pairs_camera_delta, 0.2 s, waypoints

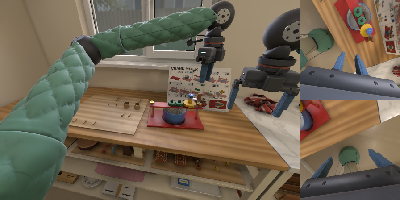R 321 27 371, 0 88 47, 93 17 -33, 110. L 227 -88 492, 0 88 48, 76 -31 57, 31. Base. Camera 463, 0 -88 -48

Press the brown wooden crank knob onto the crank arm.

done
